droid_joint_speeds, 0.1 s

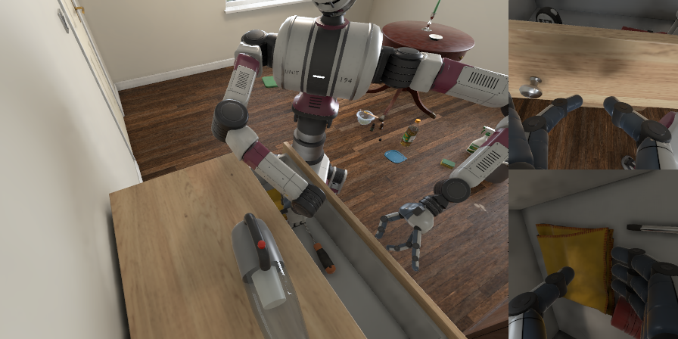R joints 81 0 71 70 -78 -91 29, 421 -6 50, -39 -26 -88, 66 59 -47, 45, tips 0 -32 145, 23 30 147, 0 30 146, -23 30 147. L joints 96 83 45 116 -1 -5 -23, 469 308 106, 58 -58 -57, -71 -71 0, 25, tips 0 22 145, 23 -101 131, 0 -20 147, -23 -101 131. Torso joints 241. Camera 962 45 826, -65 -21 -73, -31 95 0

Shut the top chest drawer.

[0.05, -0.05, 0.03, -0.07, 0.06, -0.05, -0.03, 0.64, 0.000, 0.000, 0.000, 0.000, 0.000, 0.000, 0.000, 0.000, 0.000, 0.000, 0.000, 0.000, -0.01, 0.00, 0.01, 0.00, 0.00, 0.00, 0.00, 0.80, 0.000, 0.000, 0.000, 0.000, 0.000, 0.000, 0.000, 0.000, 0.000, 0.000, 0.000, 0.000, 0.000]
